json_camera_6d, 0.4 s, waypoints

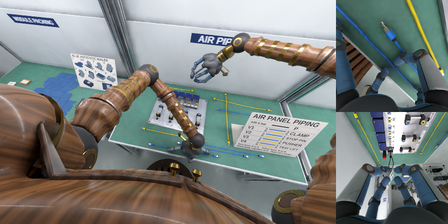R 176 -232 747, -57 31 76, -73 23 -64, 26, tips 0 -23 179, 23 0 178, 0 22 178, -23 0 178. L 149 291 837, 0 51 86, 5 -86 51, 20, tips 0 20 163, 146 0 157, 0 -20 163, -146 0 158. Base. Camera 871, 0 -50 -86
{"right": {"position": [0.176, -0.232, 0.747], "rotation": [0.375, 0.922, -0.098, -0.733, 0.230, -0.640], "gripper": 0.026, "thumb": [0.000, -0.023, 0.179], "index": [0.023, 0.000, 0.178], "middle": [0.000, 0.022, 0.178], "ring": [-0.023, 0.000, 0.178]}, "left": {"position": [0.149, 0.291, 0.837], "rotation": [-0.999, -0.047, 0.026, 0.053, -0.860, 0.507], "gripper": 0.020, "thumb": [0.000, 0.020, 0.163], "index": [0.146, 0.000, 0.157], "middle": [0.000, -0.020, 0.163], "ring": [-0.146, 0.000, 0.158]}, "base": [0.000, 0.000, 0.000]}

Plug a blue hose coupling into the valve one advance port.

{"right": {"position": [0.176, -0.232, 0.747], "rotation": [0.375, 0.922, -0.098, -0.733, 0.230, -0.640], "gripper": 0.026, "thumb": [0.000, -0.023, 0.179], "index": [0.023, 0.000, 0.179], "middle": [0.000, 0.022, 0.178], "ring": [-0.023, 0.000, 0.179]}, "left": {"position": [0.149, 0.292, 0.838], "rotation": [-0.999, -0.046, 0.027, 0.053, -0.860, 0.507], "gripper": 0.013, "thumb": [0.000, 0.016, 0.162], "index": [0.146, 0.000, 0.157], "middle": [0.000, -0.015, 0.163], "ring": [-0.146, 0.000, 0.158]}, "base": [0.000, 0.000, 0.000]}
